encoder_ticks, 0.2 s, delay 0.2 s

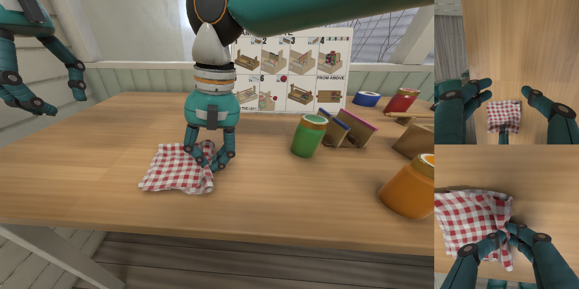R joints 86 25 -81 89 -97 76 -15, 419 43 18, 0 8 -100, 10 -99 -7, 0, tips 0 -9 146, 12 6 147, -12 8 147. L joints 79 79 -66 111 -85 87 50, 420 297 142, 0 0 -100, 100 0 0, 49, tips 0 34 146, 12 -33 146, -12 -32 146. Torso joints 486. Base. Head 5 35. Camera 196 8 220, 82 7 -57, 9 -100 0
3028,2337,1130,3055,939,2915,1875,0,0,-9,146,12,6,147,-12,8,147,2943,2945,1292,3309,1086,3038,2612,49,0,34,146,12,-33,146,-12,-32,146,486,0,0,2048,2104,2446

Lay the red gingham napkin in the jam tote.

3040,2339,1134,3062,947,2927,1882,0,0,3,141,12,-3,143,-12,-1,143,2943,2946,1292,3310,1086,3038,2612,50,0,34,146,12,-32,146,-12,-32,146,486,0,0,2048,2104,2446
